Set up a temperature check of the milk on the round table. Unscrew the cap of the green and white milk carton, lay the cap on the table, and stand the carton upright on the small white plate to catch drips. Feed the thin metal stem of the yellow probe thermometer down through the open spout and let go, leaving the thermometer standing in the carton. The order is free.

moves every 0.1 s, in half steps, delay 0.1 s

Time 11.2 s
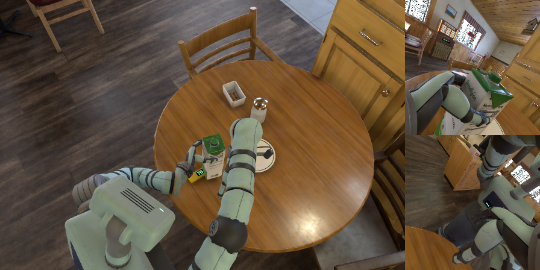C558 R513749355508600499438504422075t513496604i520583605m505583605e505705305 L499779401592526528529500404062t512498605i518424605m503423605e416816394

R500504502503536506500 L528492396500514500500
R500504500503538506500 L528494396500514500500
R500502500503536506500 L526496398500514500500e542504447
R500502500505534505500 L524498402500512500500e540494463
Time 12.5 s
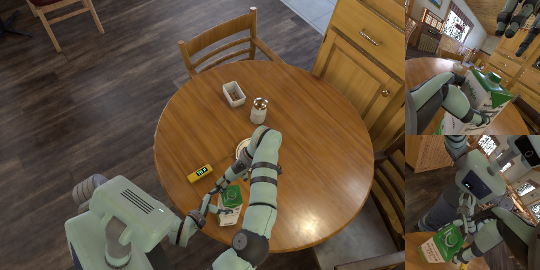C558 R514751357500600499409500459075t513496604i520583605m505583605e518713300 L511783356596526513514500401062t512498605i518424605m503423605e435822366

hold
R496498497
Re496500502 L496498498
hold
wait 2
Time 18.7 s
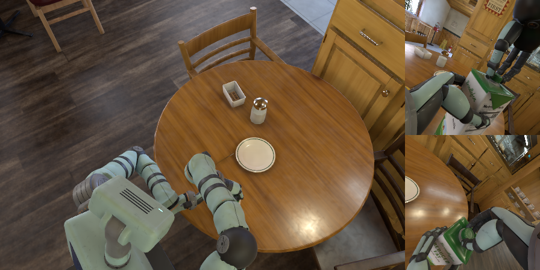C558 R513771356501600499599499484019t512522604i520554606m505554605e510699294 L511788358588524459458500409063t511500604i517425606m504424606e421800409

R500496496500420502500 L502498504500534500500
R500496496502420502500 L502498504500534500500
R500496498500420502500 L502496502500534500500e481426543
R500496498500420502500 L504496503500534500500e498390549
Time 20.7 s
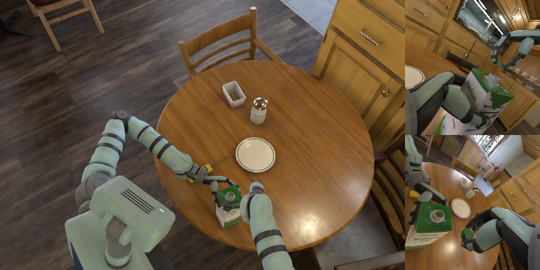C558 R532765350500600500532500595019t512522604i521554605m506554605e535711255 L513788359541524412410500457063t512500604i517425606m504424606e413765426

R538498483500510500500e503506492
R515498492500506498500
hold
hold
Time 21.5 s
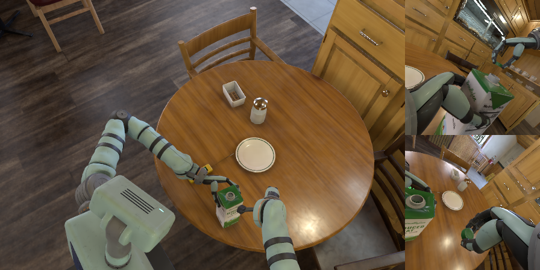C558 R542766347500600500541500591019t513522604i521554605m505554605e535711251 L512787359541524412410500457063t511500604i517425606m503424606e413765426

R498544498t503522493i497488496 L500472500
R498566498 L500462504
R498582498 L506460515t503476499i500515500
R498594498 L514464529500498500500e502458502
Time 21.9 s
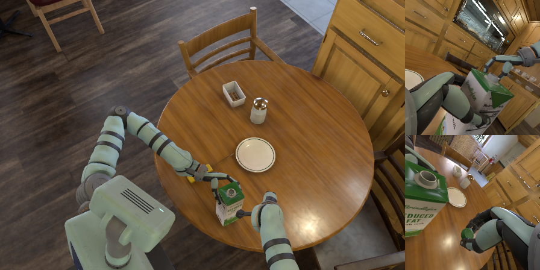C558 R542778347500600500541500591019t514522604i519554605m506553605e537715253 L513781360541524412410500457062t513499604i517424605m503424605e413759427

R498600498 L522474548500496500500e500472500
R498600498 L530486563500496500500e498492500
R498600496 L533492573500494500500
R498600496 L535496576500494500500
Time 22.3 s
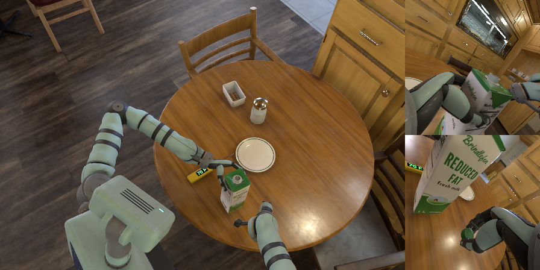C558 R542801347500600500541500591019t514522604i519554605m506553605e541725257 L519778372543524413411499455062t512499604i517424605m503424605e413752427

R498592498 L535494576502494500500
R498584498 L535494576502494500500e510542497
R498566496 L535496576500492500500e515554494
R498548496 L536498578500492500500
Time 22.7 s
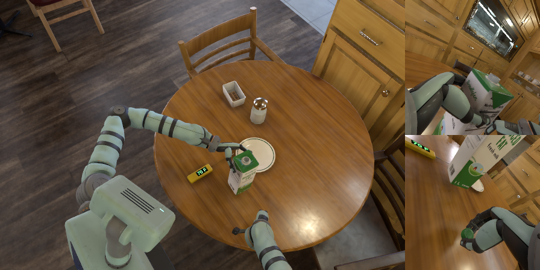C558 R541822347500600500541500591019t514522604i519554605m506553605e545739261 L527778390547525415412499452062t512499604i517424605m503424605e413758427

R498530498500500500500 L535494576502494500500
R498516498 L535496576502492500500e537538487
R500504498 L535496574500492498500e542544483
R500500496 L535496574500494498500e550534480
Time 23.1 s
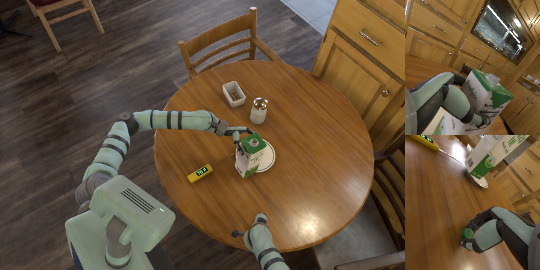C558 R541828347500600500540500591019t514522604i519554605m506553605e545745263 L535778408551526418415499448062t512499604i517424605m503424605e418767425

L537494574502494500500e558520479
L535494568502492500500e562514476
L529494555t501477499i501515500m500508500e556508477
L521492540502496500500e550502480
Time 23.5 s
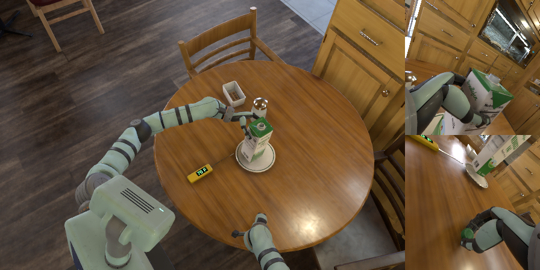C558 R541828347500600500540500591019t514522604i519554605m506553605e545745263 L543778424554526420417500444062t512499604i517424605m503424605e429773421

Rt501522492i499489496 L512494519502496500500e533500486
L504492503
hold
Lt504477499
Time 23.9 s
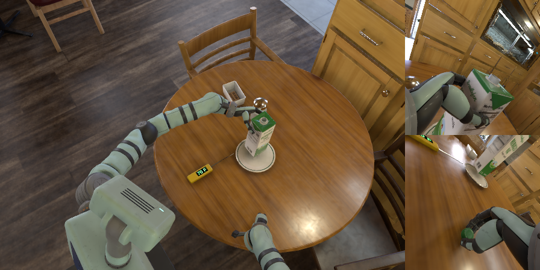C558 R541828347500600500540500591019t514522604i520554605m506553605e545745263 L545778429555526421418500443062t510499604i518424606m503423606e435773418

R498500498
hold
L497494494
hold
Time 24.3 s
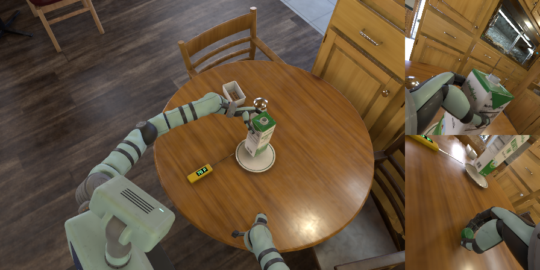C558 R541828347500600500541500591019t514522604i520554605m506553605e545745263 L545778429555526421418500443062t511499604i518424606m503424606e435773418

Rt500521493 L498494496
hold
hold
R498498496t500511497i499494498m500495498 L500498496
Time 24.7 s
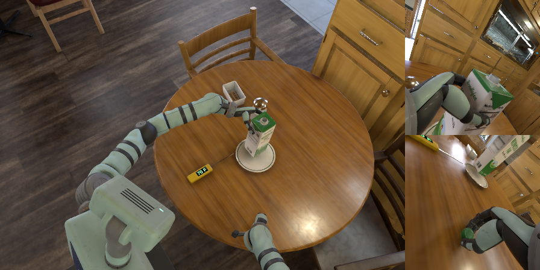C558 R541828347500600500541500591019t513522604i520554605m506553605e545745263 L545778428555526421418500443062t511499604i518424606m503424606e435773418

R498496496t501500500i500500501m500499500 L499502494498500498500
R498492498t501499500i500501500m500501500 L499508492496500498500
R498486498t501499500i500502500m500502500 L499512490
R498478498t500499500i500502500m500502500 L499516490496500500500
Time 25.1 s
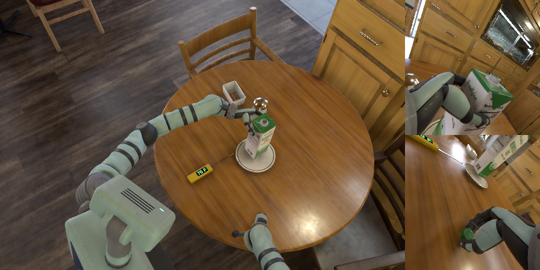C558 R541827347500600500541500591023t514520604i520555606m506555605e545745263 L545780428555525420418499443062t511499604i518424606m503424606e435774418

R498468498t500498500i500503500m500503500 L499518490496500498500t504477499m500508499
R492454503500496498500t500492500i500509500m500510500 L497516492498500498500
R483448512500492496500t499488500i500513500m500514500 L497512494
R458462533501482490500t499484500i500517500m500518500 L497506494
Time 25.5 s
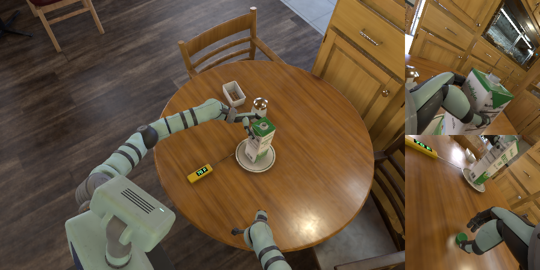C558 R540819348501600500539500592033t514516604i520561606m506561606e545740262 L546784426555523420418499443062t512499604i518424606m503424606e435778417

R434482552502472486500t499486500i500515500m500515500 L498504496e513512490
R425490562502468482500t500491500
R425492562502468482500
R425492562502468482500
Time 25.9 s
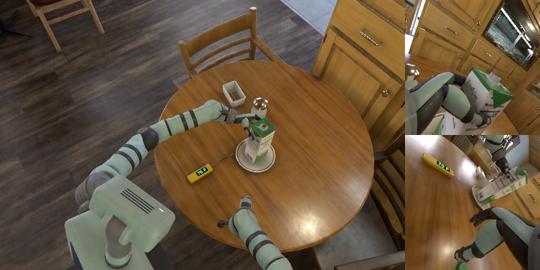C558 R527816360513599502518496598065t513501605i520578606m506578606e542737273 L546786426555523420418499443062t514499604i518424606m504424605e436779416

R425492562502468482500
R427490559502468482500
R427492559502466484500
R427492561502466484500
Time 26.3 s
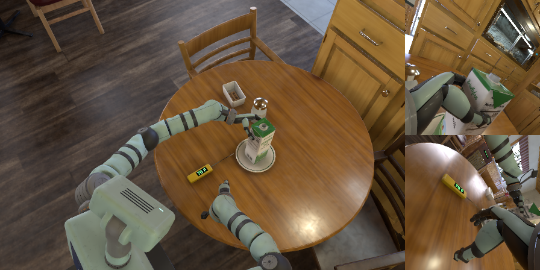C558 R511814374525596507493494600066t513500605i520578606m506579606e536736289 L546786426555522420418499443062t514499604i518424606m504424605e436780416

R427492559504468481500
R427490559504468481500
R427490559502468482500 Lt500476499
R428492557502468484500
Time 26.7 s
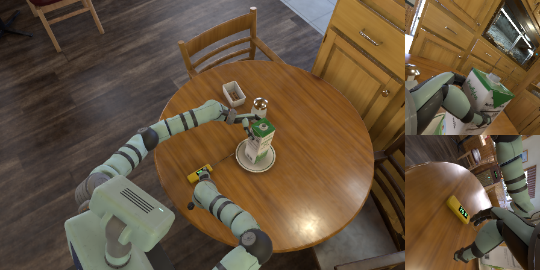C558 R495813388535592516467496594066t513500605i520578606m506579606e524735305 L545786426555522420418499443062t514499604i518424606m504424605e436780416

R434492552502470486500
R445492543503474488500
R456492534503480490500
R476494517503490494500
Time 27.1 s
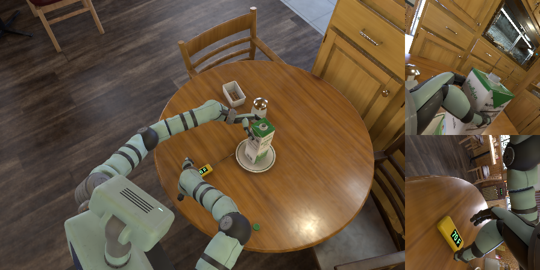C558 R481812399541588525448500585066t513500605i520578606m506579606e511734316 L545786426555522420418499443062t513499604i518424606m504424605e436780416

R494496503
hold
hold
hold
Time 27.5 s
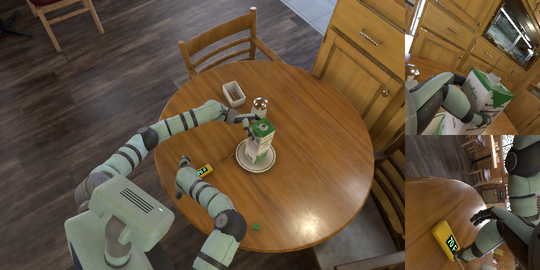C558 R479812401542587527446500584066t513500605i520578606m506579606e508734318 L546786426555522420418499443062t513499604i518424606m504424605e436779416

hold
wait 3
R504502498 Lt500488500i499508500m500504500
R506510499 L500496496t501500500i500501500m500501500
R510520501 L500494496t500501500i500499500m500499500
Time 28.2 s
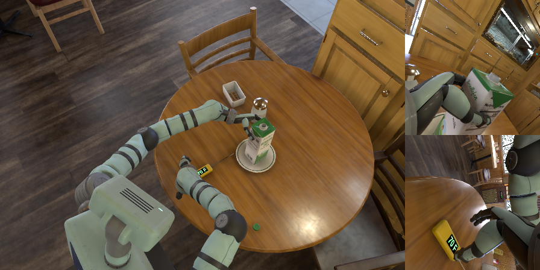C558 R480813401542587527446500584066t513500605i520578606m506579606e509734317 L545786426555522420418499443063t513500604i518424606m504424606e436779416

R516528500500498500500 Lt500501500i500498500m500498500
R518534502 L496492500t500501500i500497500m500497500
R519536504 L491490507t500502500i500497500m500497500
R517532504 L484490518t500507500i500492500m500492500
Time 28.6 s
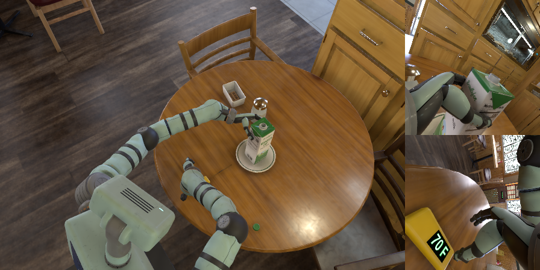C558 R483820402542587527445500584066t513500605i520578606m506579606e510740318 L545785427555523420418499443068t513502604i518421606m504421606e436779416

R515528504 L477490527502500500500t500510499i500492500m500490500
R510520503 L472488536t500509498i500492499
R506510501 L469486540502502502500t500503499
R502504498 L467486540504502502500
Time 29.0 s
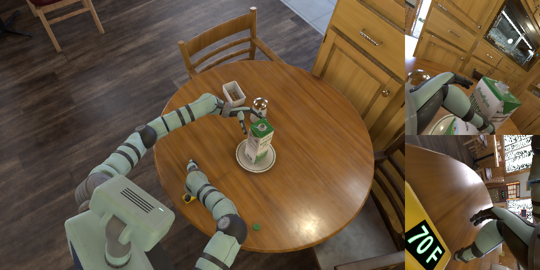C558 R486826404542587527445500584066t513500605i520578606m506579606e510746318 L540784434555523420418499443081t513512603i518413605m504412606e434778417

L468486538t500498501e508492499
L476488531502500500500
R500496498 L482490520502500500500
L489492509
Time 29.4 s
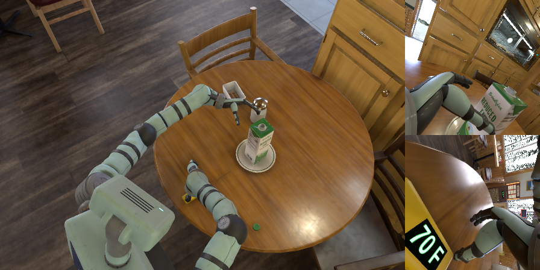C558 R487827404542587527445500584066t513500605i520578606m506579606e510747318 L534782443555525420417500444081t513511603i518411604m504411606e434776418

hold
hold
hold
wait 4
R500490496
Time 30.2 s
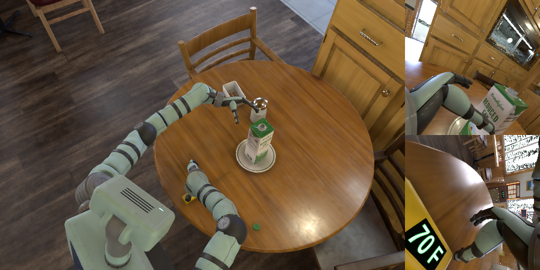C558 R487827404542587527445500584066t513500605i520578606m506579606e510747318 L534782444555525420417500444081t513510603i518411604m504411606e434775418

R500482496
R497470492 L497496494
R494462487
R491462473
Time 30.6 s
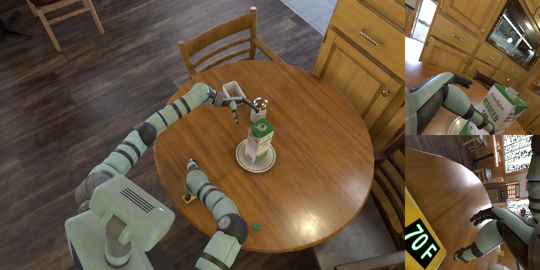C558 R486822403542587527445500584066t513500605i520578606m506579606e510744318 L534782444555525420417500444081t513510603i518411604m504411606e434775418

R485466458
R476476438
R471488425500502500500
R473502427
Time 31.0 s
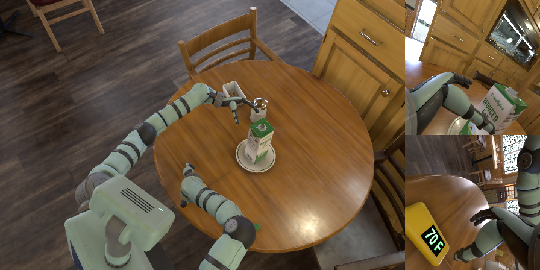C558 R482816393542586528445500584066t513500605i520578606m506579606e515737314 L534782444555525420417500444081t513510603i518411604m504411606e434775418

R480512436
R490520455
R499528474
R507530491
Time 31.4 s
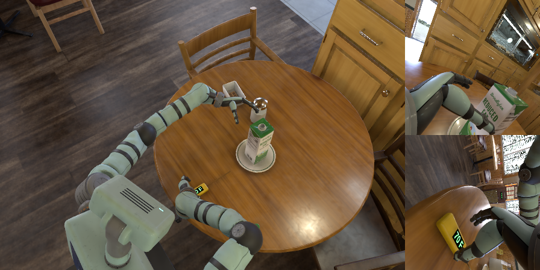C558 R479820381542586528446500584066t513500605i520578606m506579606e519737311 L533782444555525420417500444081t513510603i518411604m504411606e434775418

R512528501e513544494
R510522503e522558485
R508514503e524560481
Re516540486
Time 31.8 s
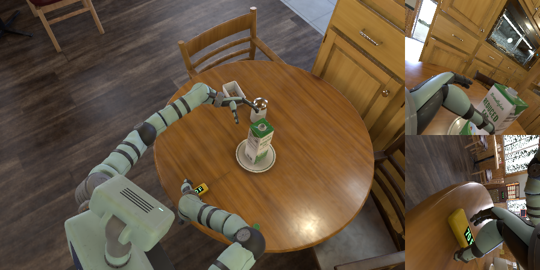C558 R481826382542587527446500584066t513500605i520578606m506579606e522746309 L534782444555525420417500444081t513510603i518411604m504411606e434775418

hold
hold
hold
R500498496
Rt500505500i500496500m500495500
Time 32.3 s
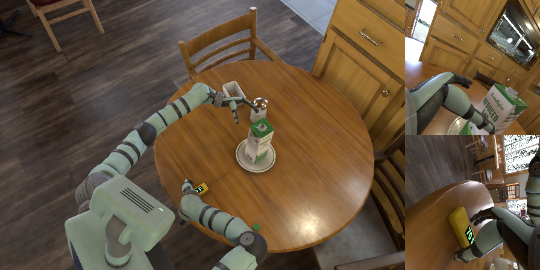C558 R482826382542587527446500584066t513500605i520578606m506579606e524751308 L533782444555525420417500444081t513510603i518411604m504411606e434775418

hold
Rt500505500
Rt500505500i500496500m500495500
Rt500505500m500495500
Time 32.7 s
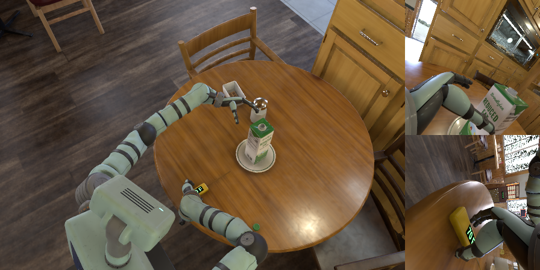C558 R482827382542587527446500584058t513504605i520575606m506574606e524751307 L534782444555525420417500444081t513510603i518411604m504411606e434775418

Ri500496500m500495500
Rt500504500i500496500m500495500
Rt500504500i500496500m500495500
Rt500504500i500496500m500495500
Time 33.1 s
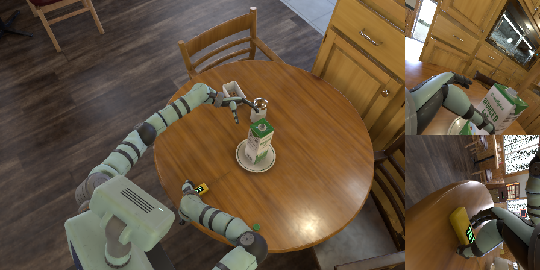C558 R482827382542587527446500584048t513509605i520571606m506569606e524751307 L533782444555525420417500444081t513510603i518411604m504411606e434775418

Rt500504500i500496500m500494500
Rt500504500i500495500m500494500
Rt500504500i500495500m500494500
Rt500504500i500494500m500494500
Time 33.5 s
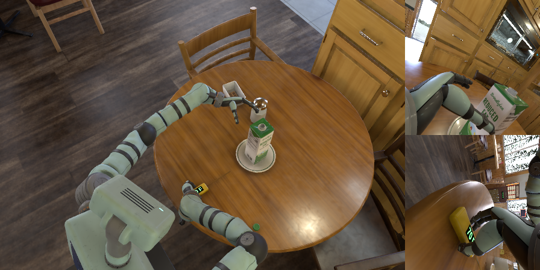C558 R482827382542587527446500584038t513513605i520566606m506562606e524751307 L533782444555525420417500444081t513510603i518411604m504411606e434775418

Rt500499500i500494500m500499500
R500496498i500494500m500500499
R500494498i500494500
R498492496t500506499i500498499m500496499
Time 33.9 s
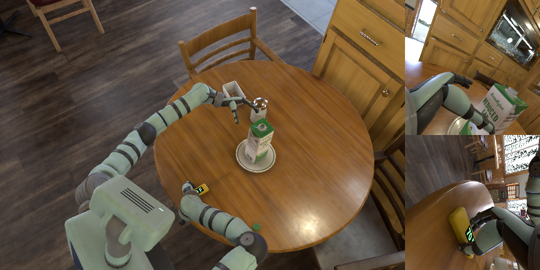C558 R482826382542587527446500584034t513513605i520559606m506560606e524751308 L533782444555525420417500444081t513510603i518411604m504411606e434775418

R493490495t501515498i499496498m500492498
R491482493t501522496i499493498m499490497
R487470490i499491498m499490497
R482460486t501521496i499490498m499489497
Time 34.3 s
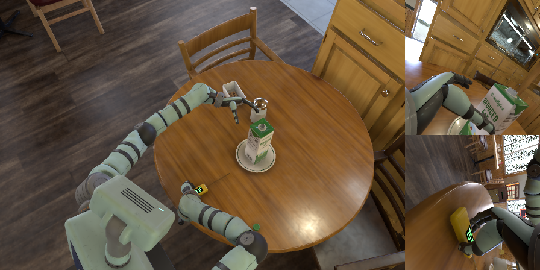C558 R481825381542587527446500584031t513514605i520558605m506558605e524749308 L534782444555525420417500444081t513510603i518411604m504411606e434775418

R478454485t501520495
R480458484500502500500
R482464486
R489474491
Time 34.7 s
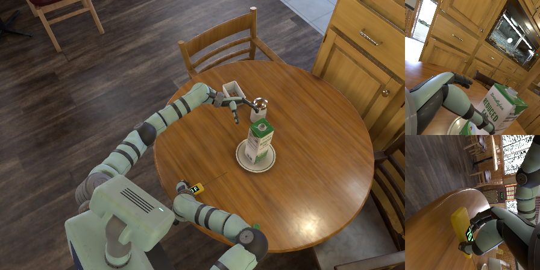C558 R477816379542586527446500584031t513515605i520558605m505558606e523742308 L533782444555525420417500444081t513510603i518411604m504411606e434775418

R495486495
hold
hold
hold
R498490502500502504500
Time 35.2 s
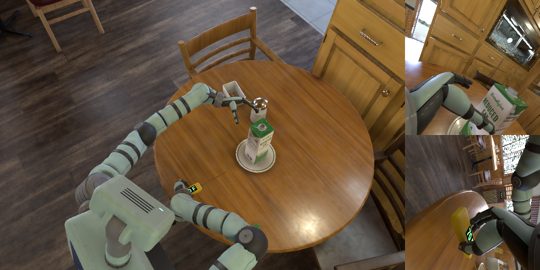C558 R476813378542587527446500584031t513515604i520558605m505558606e522739308 L534782444555525420417500444081t513510603i518411604m504411606e434775418

R499480508503506508500
R500466514507510511500
R499452522510516515500
R502440530510520519500
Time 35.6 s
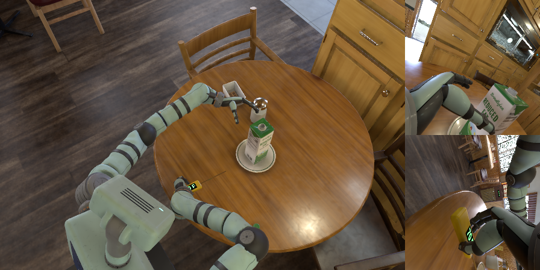C558 R475809380539588527450495587031t513515604i520558605m505558606e523739307 L533782444555525420417500444081t513510603i518411604m504411606e434775418

R504432534513522523500
R506428534513524525500
R510426533513524525500
R512424533515524524500
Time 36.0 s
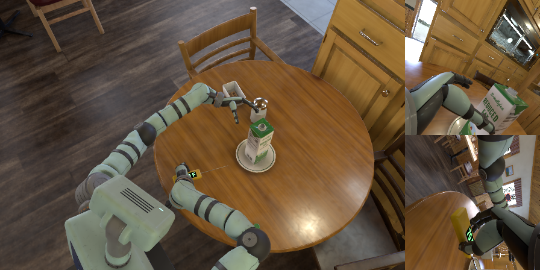C558 R476796388528592529468481593031t513515604i520558605m505558606e524737306 L533782444555525420417500444081t513510603i518411604m504411606e434775418

R514426531515524524500e505504495
R518424530513524525500e504506498
R520424530513524525500e502498498
R521426528515524524500
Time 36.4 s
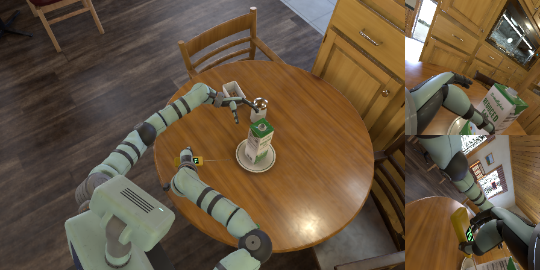C558 R479779395516593533490468594031t513515604i520558605m505558606e524735305 L534782444555525420417500444081t513510603i518411604m504411606e434775418

R525426527515524524500
R527424525515524524500
R529426523513526525500
R531426520513526525500
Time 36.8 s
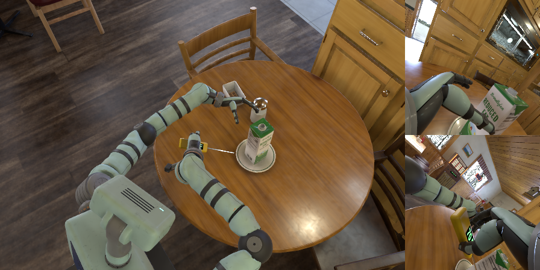C558 R484763403505591541515459590031t513515604i520558605m505558606e524733304 L534782444555525420417500444081t513510603i518411604m504411606e434775418

R533426520515524522500
R536428518515524522500
R538428516513524525500m500489495
R540430513513524525500
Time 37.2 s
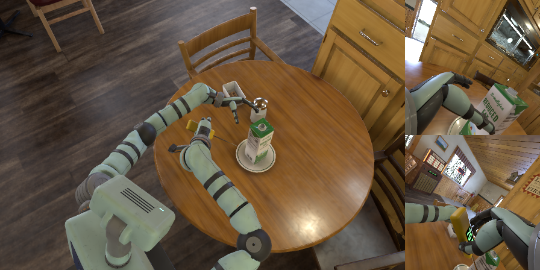C558 R491748408497587549540456581031t513515604i520558605m505558606e523729305 L533782444555525420417500444081t513510603i518411604m504411606e434775418

R542432511515524522500
R541432509515526522500
R543436507513526525500e488480501
R552448510515524524500e491488505
